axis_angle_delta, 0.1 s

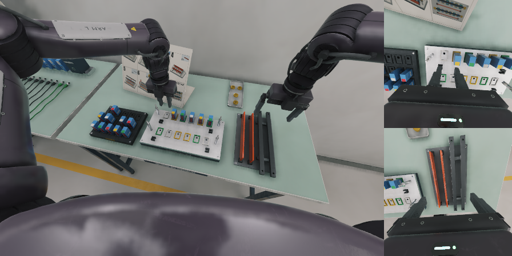R 463 -276 201, 0 1 -100, -17 -99 -1, 110. L 547 153 141, 0 1 -100, -17 -99 -1, 31. Base. Camera 127 2 603, 54 4 -84, 7 -100 0

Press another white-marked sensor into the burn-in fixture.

right position: 0.0 0.1 0.1; rotation: -0.95 -0.30 0.06 0.1
left position: -1.0 4.6 0.7; rotation: -0.26 0.96 0.07 0.2
